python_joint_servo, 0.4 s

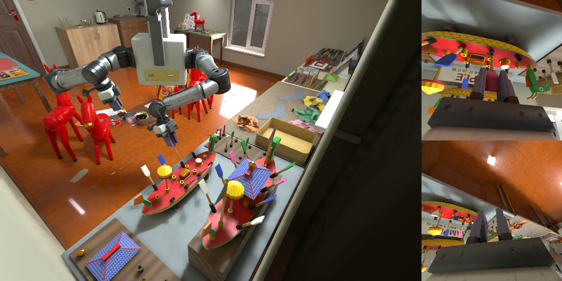R joints 80 42 -65 108 -79 100 151, 473 -158 1080, -13 24 -96, -99 -14 10, 20. L joints 92 19 -107 93 69 -90 127, 575 97 942, 30 36 -88, -77 64 0, 23. Torso joints 319. Base. Camera 1337 208 1552, -78 8 -62, 6 100 4
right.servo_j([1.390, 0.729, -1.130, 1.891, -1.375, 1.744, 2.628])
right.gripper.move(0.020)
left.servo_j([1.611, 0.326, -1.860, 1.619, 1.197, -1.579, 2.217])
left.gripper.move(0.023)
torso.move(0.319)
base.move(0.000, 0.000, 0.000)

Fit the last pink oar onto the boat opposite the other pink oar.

left.servo_j([1.603, 0.329, -1.863, 1.612, 1.189, -1.570, 2.212])
left.gripper.move(0.000)
